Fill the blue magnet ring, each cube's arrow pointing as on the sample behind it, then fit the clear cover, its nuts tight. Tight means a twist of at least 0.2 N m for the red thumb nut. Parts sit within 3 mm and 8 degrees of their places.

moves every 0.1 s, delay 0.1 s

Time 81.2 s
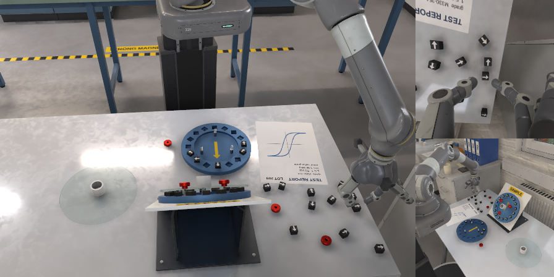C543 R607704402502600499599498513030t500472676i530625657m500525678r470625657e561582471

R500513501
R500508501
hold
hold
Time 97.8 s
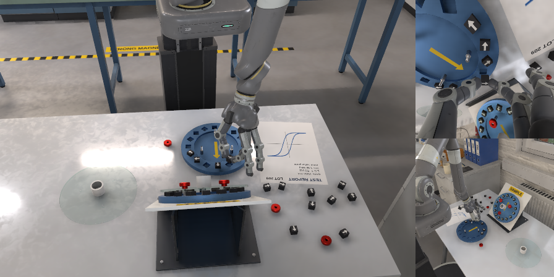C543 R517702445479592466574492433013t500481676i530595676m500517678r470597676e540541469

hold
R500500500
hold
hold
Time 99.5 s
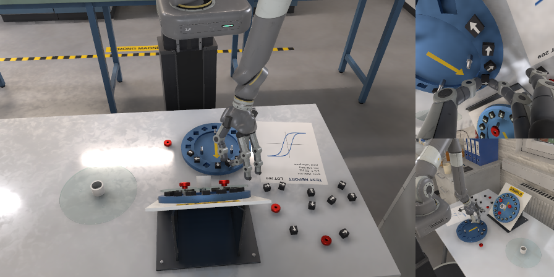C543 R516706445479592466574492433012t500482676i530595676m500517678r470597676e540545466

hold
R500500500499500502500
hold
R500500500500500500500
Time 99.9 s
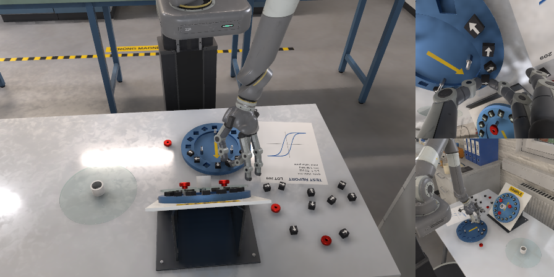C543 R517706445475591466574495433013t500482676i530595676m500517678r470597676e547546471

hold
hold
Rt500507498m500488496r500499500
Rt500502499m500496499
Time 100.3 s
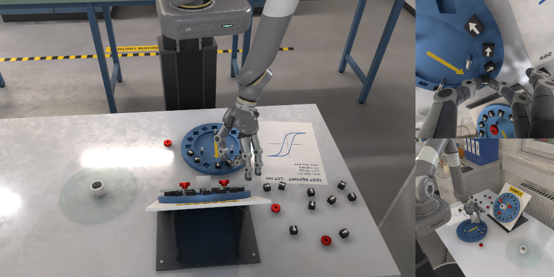C543 R517706445475591466574495433013t500482676i530595676m500517678r470597676e546546471

Rt500499500m500501500r500501500
Rt500498500m500502500r500501500
Rt500497500m500503500
Rt500496500m500504500
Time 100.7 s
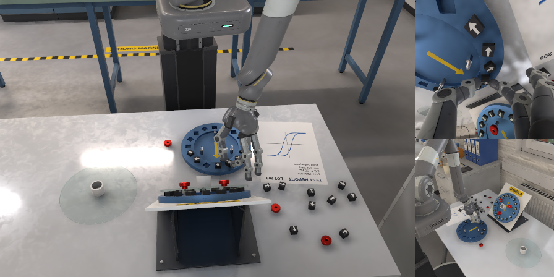C543 R517706445475591466574495433017t500480676i530595676m500520678r470598676e546546471

Rt500493500i500514493m500505500r500513492
Rt500495500i500520489r500520487
Ri500522486r500520487
Ri500515489r500515489
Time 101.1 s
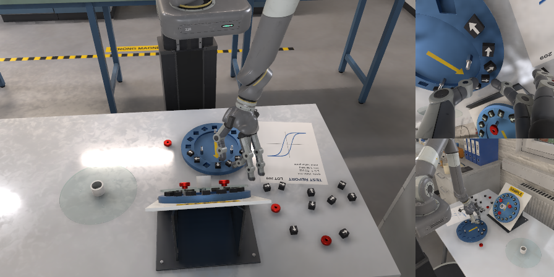C543 R517706445475591466574495433027t500474676i530610669m500524678r470611667e547546471

Ri500511491r500509493
Rr500506495
Ri500504496
Ri500502498
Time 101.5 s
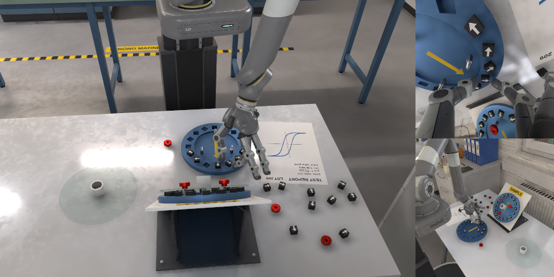C543 R517706445475591466574495433028t500473676i530623658m500525678r470624658e547546471

hold
R500498500i500501499
R500491500
R501483499
R506477498502500497500
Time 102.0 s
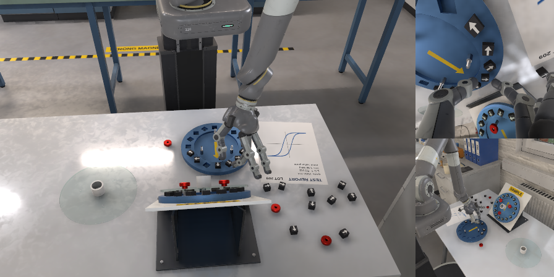C543 R517704445475591466574495433028t500473676i530624657m500525678r470624657e546545472

R513478496505500493500
R522486493508499489500
R532494491510499487500
R540497488510499489500
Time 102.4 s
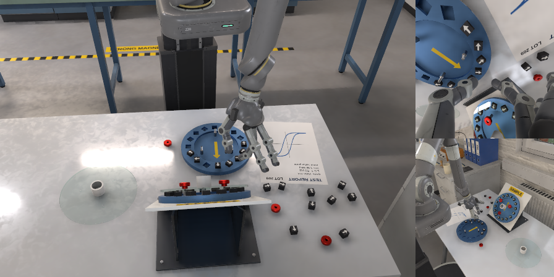C543 R523696444484595472574493434028t500473676i530624657m500525678r470624657e538533473

R545498488510498492500
R548499488510498493500
R548500488510499493500
R546501486510499493500e513513500
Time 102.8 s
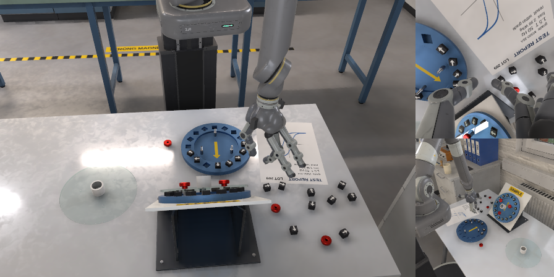C543 R542695439497599486575493434028t500473676i530624657m500525678r470624657e538533474

R546501485510498493500e510515496
R546501487509498493500e506516492
R545500488509499493500e504517489
R543501489509499492500e503519487
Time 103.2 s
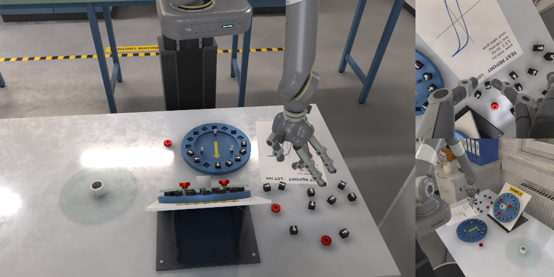C543 R563695433507600501576495435028t500473676i530624657m500525678r470624657e544539474

R541501488509499492500e502520485
R540501489508499493500e501521486
R539501490507499494500
R536502492505499496500
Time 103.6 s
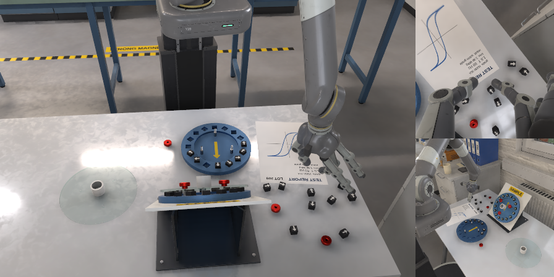C543 R581695428516598515577497436028t500473676i530624657m500525678r470624657e546548469

R534502492503499497500
R532505494500500500500
R528508494498500502500
R520513496497500502500
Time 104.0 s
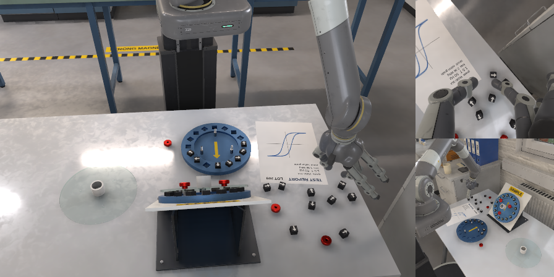C543 R596696425519596520577498437028t500473676i530624657m500525678r470624657e551558467

R511517497
R504518498
R500517499
R500514500
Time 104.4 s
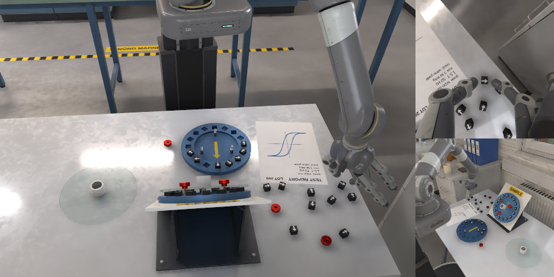C543 R603703424517597518577498437028t500473676i530624657m500525678r470624657e555566468

R500511500
R500507500
hold
hold
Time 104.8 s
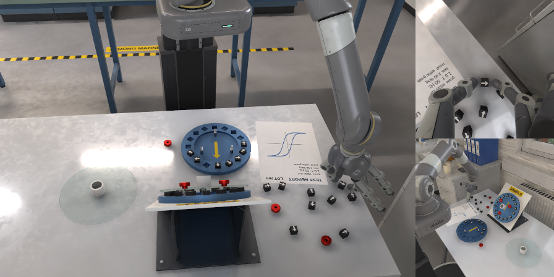C543 R602709424517597518577498437028t500473676i530624657m500525678r470624657e555570467

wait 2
Rt500505500m500495500
Rt500506500
Rm500494500
Rt500506500m500494500
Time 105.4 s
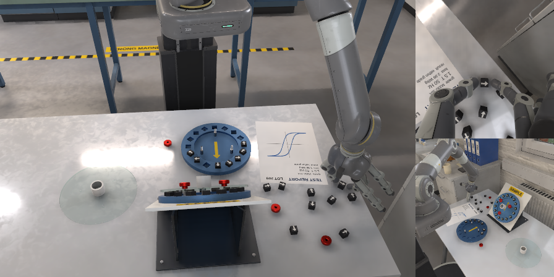C543 R603708424517597517577498437022t500476676i530624657m500522678r470624657e555570467

Rt500506500m500494500
Rm500498500
Rt500503498i500500501m500494497
Rt500506497i500497503m500488495r500496503
Rt500509496i500493506m500483493r500492507
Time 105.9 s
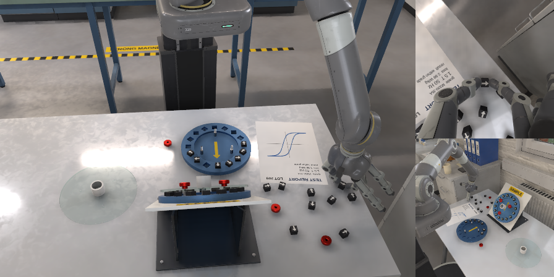C543 R603708424517597517577498437014t500481677i530625656m500519679r470624657e555570467

Ri500493506m500485494r500492507
Rt500510496i500492506m500485494r500492506
Ri500492506r500492506
Ri500492506r500492505
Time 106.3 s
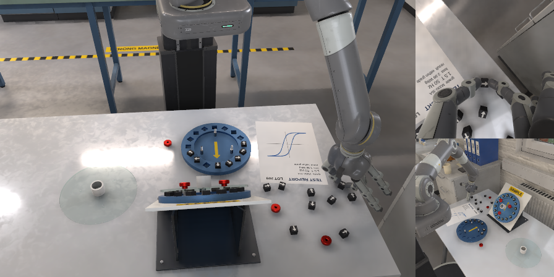C543 R603708424517597517577498437012t500481676i530618663m500517678r470616664e555570467

R500498500i500492505r500492505
R499490500i500492505r500493505
R498480499i500492505r500492505
R497471500497504502500i500492505r500495503e504475515
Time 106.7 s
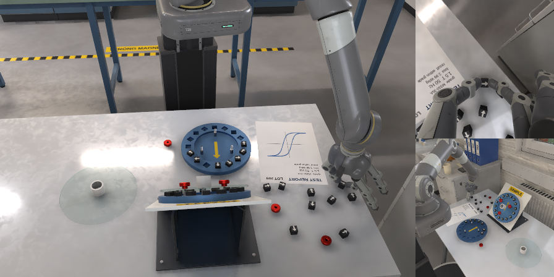C543 R603707424517597517577498437012t500481676i530608669m500517678r470607671e555569467

R494468502495508505500i500492505r500500499e509468525
R482474510493512506500i500494503r500500499e508464529
R468484515492514506500r500498501e505463529
R461493517494516504500r500494503
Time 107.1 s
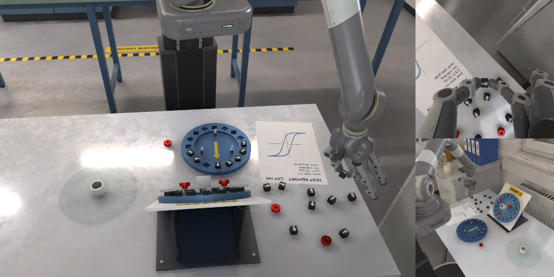C543 R599695425514599509570497429012t500481676i530599675m500517678r470603673e557555476

R461497517497517501500i500498501r500494503
R461500518498517499500
R463500517498516499500
R465500517499516499500i500498500r500497501
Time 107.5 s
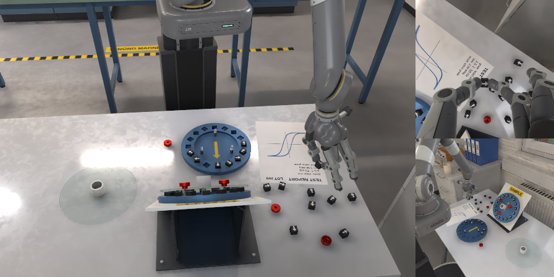C543 R582693433513599499550493413012t500481676i530596676m500517678r470597676e552542481

R467500515499517499500
R467500512499517499500
R468500511499515498500e465487480
R474500508499512499500
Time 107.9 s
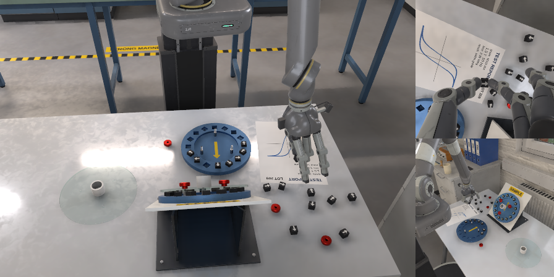C543 R567693439514599493526490404012t500481676i530594676m500517678r470594677e542534476

R479500505500509500500
R484500504500508500500
R484500503499507499500e449502468
R479501503499509499500e444505468
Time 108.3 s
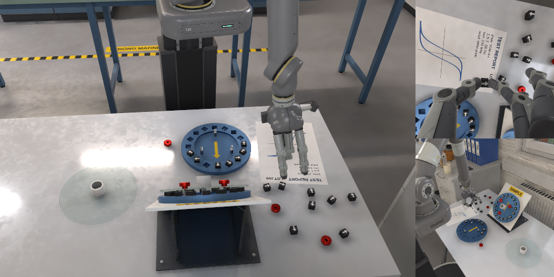C543 R558693441513599489510488401012t500481676i530594676m500517678r470594677e527531467

R472501502499513498500e448506474
R469502503499515498500e455506482
R468501505499515498500e455507485
R464501504498516499500e454507488
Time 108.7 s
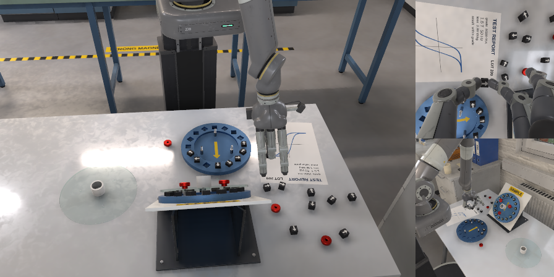C543 R547693442513598485492486401012t500481676i530594676m500517678r470594677e505533456

R462500502498517499500e455507491
R461501501499517498500e457506494
R459500499499517498500
R457500498499516499500
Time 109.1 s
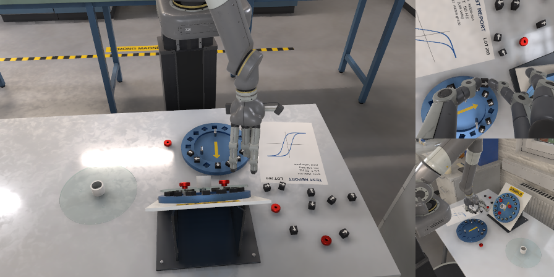C543 R530693443510597480467484407012t500481676i530594676m500517678r470594677e485536452

R459501499499515499500
R463501500500514497500
R466502501501512493500
R468504501501510491500e437513513
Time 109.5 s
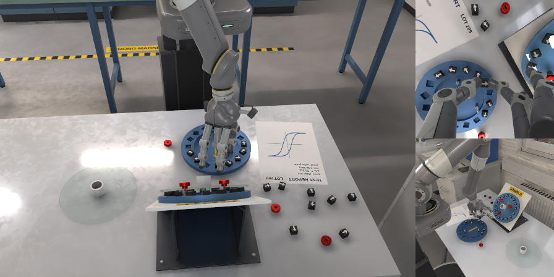C543 R513693442508597477445485418012t500481676i530594676m500517678r470594677e467537453

R471506500501509492500e442516514
R478510499501507494500e455518511
R487514499501504497500e471520504
R494517501500502498500e484521497
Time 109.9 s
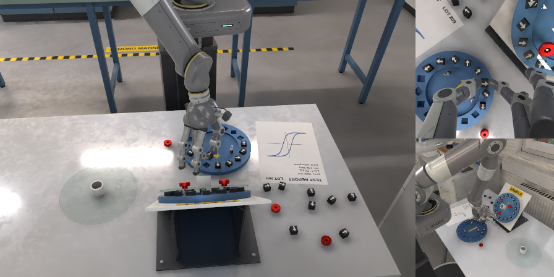C543 R500696442516596477433493426012t500481676i530594676m500517678r470594677e444544459

R498516501e492519494
R500511500e496515495
R500505500e498507498
R500501501
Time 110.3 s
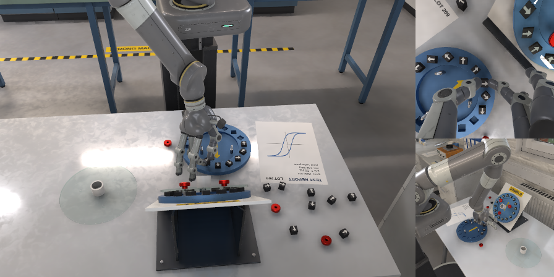C543 R499703442518596476432495427012t500481676i530594676m500517678r470594677e439552457

hold
hold
R500502500499501501500
R500503500
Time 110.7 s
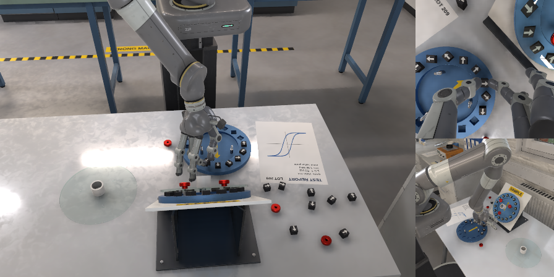C543 R499703443518596476432494427012t500481676i530594676m500517678r470594677e438552457

R501503501500500501500
R500503501
R500502501
R500501502
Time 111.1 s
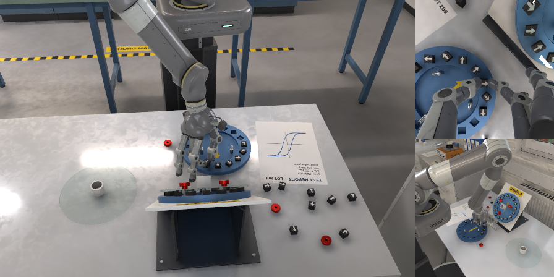C543 R499704443516596476432493427012t500481676i530594676m500517678r470594677e439554456

R500501503
R500501502501500500500
R500501501503500500500
R500501500504500500500
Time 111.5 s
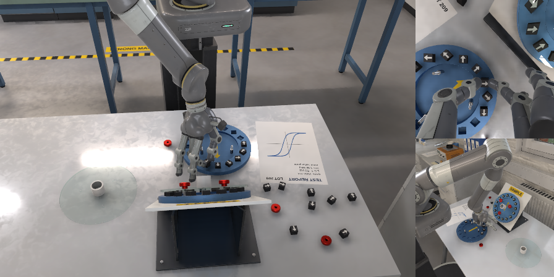C543 R499705443516596476432493427012t500481676i530594676m500517678r470594677e439554455

hold
hold
hold
Rt500505498m500492497
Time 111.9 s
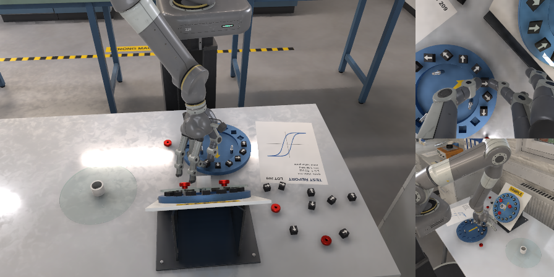C543 R499705443516596479432496427012t500481676i530594676m500517678r470594677e441553455

Rt500501500m500499500
Rt500498500m500501500
Rt500497500m500502500
Rt500496500m500503500
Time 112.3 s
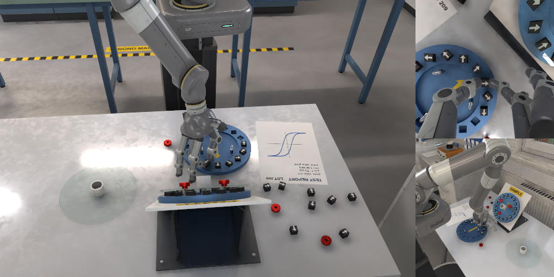C543 R499705443516597479432496427015t500481676i530594676m500519678r470594677e441553455

Rt500493500i500509496m500506500r500509496
Ri500516491r500517491
Ri500521488r500520488
Ri500519487r500519487
